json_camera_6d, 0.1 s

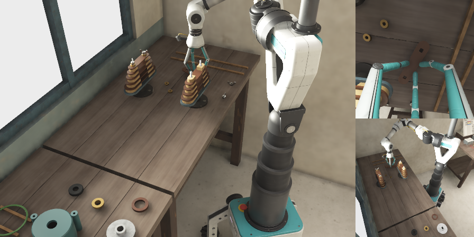R 86 -232 1890, 2 78 63, 73 -44 52, 31, tips 0 -24 199, 17 12 198, -17 12 198. Base. Camera 1051, -3 -78 -63
{"arm": {"position": [0.086, -0.232, 1.890], "rotation": [-0.681, -0.445, 0.581, 0.731, -0.441, 0.520], "gripper": 0.031, "thumb": [0.000, -0.024, 0.199], "index": [0.017, 0.012, 0.198], "middle": [-0.017, 0.012, 0.198]}, "base": [0.000, 0.000, 0.000]}

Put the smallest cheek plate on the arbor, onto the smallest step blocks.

{"arm": {"position": [0.086, -0.234, 1.888], "rotation": [-0.682, -0.444, 0.582, 0.731, -0.441, 0.520], "gripper": 0.016, "thumb": [0.000, -0.019, 0.198], "index": [0.015, 0.009, 0.197], "middle": [-0.015, 0.008, 0.197]}, "base": [0.000, 0.000, 0.000]}
